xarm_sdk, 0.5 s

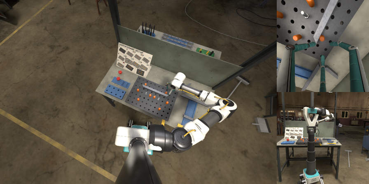R 501 -289 943, 1 1 -100, 93 -36 1, 57, tips 0 -35 199, 30 18 200, -30 17 200. Base. Camera 30 -3 2042, 36 4 -93, 11 -99 0
arm.set_servo_cartesian([501.4, -289.1, 943.0, 179.6, -0.9, 69.0])
arm.set_gripper_position(278)
arm.move_thumb(0.0, -35.3, 199.4)
arm.move_index(30.1, 17.5, 199.8)
arm.move_middle(-30.1, 17.4, 199.6)
base.move(0.0, 0.0, 0.0)

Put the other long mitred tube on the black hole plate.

arm.set_servo_cartesian([487.8, -416.7, 939.0, 179.9, -0.2, 70.2])
arm.set_gripper_position(279)
arm.move_thumb(0.0, -35.1, 199.4)
arm.move_index(31.1, 17.5, 199.8)
arm.move_middle(-30.8, 18.0, 199.1)
